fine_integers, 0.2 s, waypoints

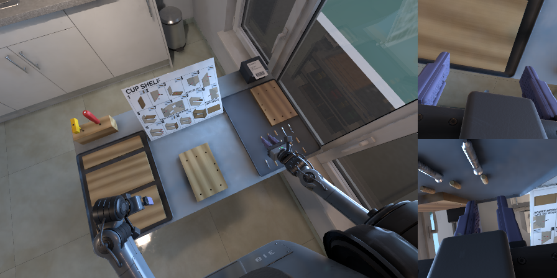R 359 -404 53, 82 0 -57, 0 100 0, 26. L 300 242 150, 0 0 -100, 0 -100 0, 94. Base. Camera 209 -21 901, 30 -13 -94, -40 -92 0
35854,-40378,5315,10,21764,40,2618,29993,24209,15037,-31416,0,0,9400,0,0,0

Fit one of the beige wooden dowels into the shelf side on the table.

36163,-40333,4831,-8,21784,1,2618,29999,24210,15040,-31416,0,-1,9400,14,-2,2
